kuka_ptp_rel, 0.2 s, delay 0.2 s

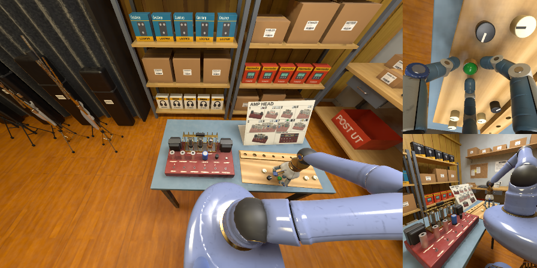R joints 97 57 54 122 -73 45 21, 291 -303 32, -1 0 -100, 97 -25 0, 35, tips 0 -25 146, 22 13 146, -22 13 147. Torso joints 597. Base. Head 0 52. Camera 15 151 795, 61 0 -79, 0 -100 0

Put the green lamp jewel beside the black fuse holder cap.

PTP_REL {A1 -0.14, A2 0.08, A3 -0.07, A4 -0.10, A5 -0.03, A6 0.00, A7 0.07}
